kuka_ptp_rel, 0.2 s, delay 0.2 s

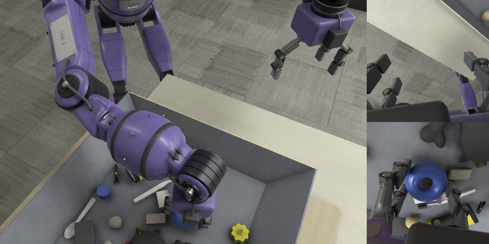R joints 114 29 -51 49 64 -103 63, 762 -19 47, -12 -8 -99, -40 -91 12, 73. L joints 96 88 -24 103 97 -115 42, 593 326 279, 0 0 -100, 0 -100 0, 128. Torso joints 158. Camera 1014 -107 756, -59 19 -79, 30 96 1

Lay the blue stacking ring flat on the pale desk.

R: PTP_REL {A1 2.58, A2 1.26, A3 -1.53, A4 2.48, A5 3.57, A6 -2.11, A7 2.65}
R: GRIP(61.9)
